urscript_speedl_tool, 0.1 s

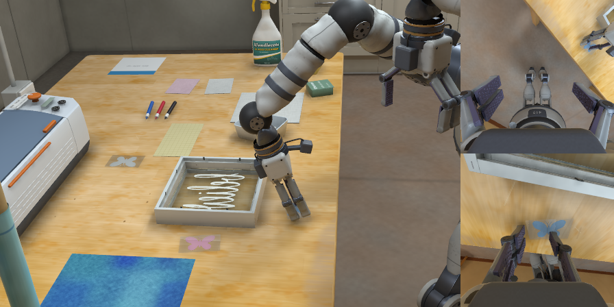R 93 748 1097, 35 94 -4, 2 3 100, 46. L 289 465 930, 0 100 0, -57 0 82, 120. Camera 773, -4 48 87, 100 8 0

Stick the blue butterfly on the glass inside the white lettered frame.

speedl(in_tool([0.006, 0.009, 0.018, 0.00, 0.00, 0.00]), a=5) # right
rq_move(158) # right
speedl(in_tool([0.000, -0.001, 0.000, 0.00, 0.00, 0.00]), a=5) # left
rq_move(0) # left
